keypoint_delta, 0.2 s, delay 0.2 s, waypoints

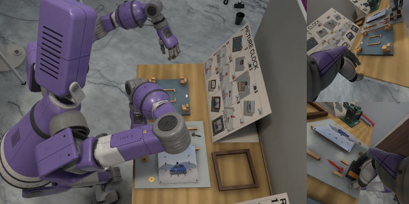R -77 1018 436, 0 100 0, 0 0 -100, 73, tips 15 3 124, 24 91 126, 6 91 125, -10 40 66. L 31 967 819, 0 100 0, -65 0 76, 30, tips 15 -24 124, 21 -69 126, 4 -69 125, -12 -70 122. Base. Camera 1043, -3 86 50, 100 4 0

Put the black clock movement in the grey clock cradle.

R500498499500501491500501512t500506500i500496500m500495500r500500499 L500499500497501503503501496t500500500i500500500m500500500r500500500 B500500500
